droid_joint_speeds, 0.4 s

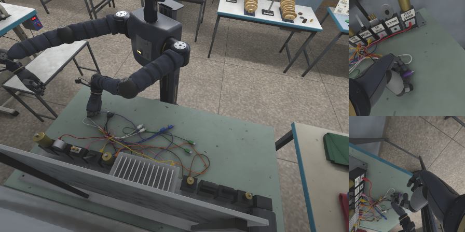R joints 86 29 -80 28 -67 99 -103, 656 -243 154, -24 91 -34, 9 -33 -94, 10, tips 18 29 107, 18 65 108, 6 43 74, -10 41 66, -22 40 59. L joints 87 -1 -114 90 -129 85 -33, 530 -68 -2, 17 -20 -96, -77 -64 0, 11, tips 17 -29 107, 18 -65 108, 7 -43 74, -10 -40 66, -21 -39 60. Torso joints 656. Base. Camera 684 677 862, -46 -34 -82, -65 76 5

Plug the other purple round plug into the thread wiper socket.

[0.00, -0.01, 0.00, -0.01, 0.00, 0.00, -0.01, 0.89, 0.000, 0.000, 0.000, 0.000, 0.000, 0.000, 0.000, 0.000, 0.000, 0.000, 0.000, 0.000, 0.000, 0.000, 0.000, -0.02, -0.01, -0.01, -0.01, -0.01, -0.01, 0.01, 0.89, 0.000, 0.000, 0.000, 0.000, 0.000, 0.000, 0.000, 0.000, 0.000, 0.000, 0.000, 0.000, 0.000, 0.000, 0.000, 0.000, 0.000, 0.000, 0.000]
